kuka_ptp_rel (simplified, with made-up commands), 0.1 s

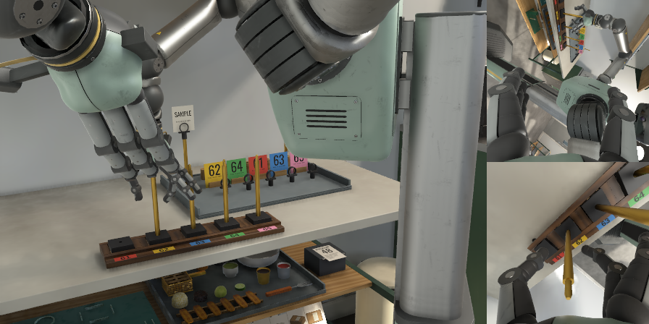R joints 108 29 -127 106 -59 7 -20, 503 -168 136, 0 0 -100, -100 -8 0, 53, tips 0 -41 145, 23 102 129, 0 30 147, -23 102 129. L joints 55 143 -61 129 -40 85 -132, 206 367 450, 11 -88 -47, 24 -44 87, 126, tips 0 76 145, 23 -74 147, 0 -74 147, -23 -74 147. Torso joints 852. Base. Camera -65 843 527, 31 -91 -27, -95 -31 -3

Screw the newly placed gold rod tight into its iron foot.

R: GRIP(44.0)
R: SET_thumb({thumb_x 0.0, thumb_y 1.2, thumb_z 0.0})
R: SET_middle({middle_x 0.0, middle_y -1.4, middle_z 0.0})
